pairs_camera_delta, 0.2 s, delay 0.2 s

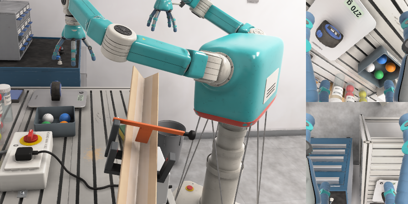R 40 -348 1432, -8 91 41, -55 30 -78, 126, tips 0 -73 123, 72 0 123, 0 72 123, -72 0 123. L -301 -170 1181, -9 91 41, 98 0 21, 126, tips 0 73 123, 73 0 123, 0 -73 123, -73 0 123. Camera 558, 8 -91 -41

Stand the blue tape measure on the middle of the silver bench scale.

R: position x=+0 y=+0 z=+0 rotation rx=+0.0 ry=+0.0 rz=+0.1 | L: position x=+63 y=+12 z=-11 rotation rx=+0.2 ry=+0.2 rz=-0.5 thumb thumb_x=+0 thumb_y=-1 thumb_z=+0 index index_x=+0 index_y=+0 index_z=+0 middle middle_x=+0 middle_y=+0 middle_z=+0 ring ring_x=+1 ring_y=+0 ring_z=+0
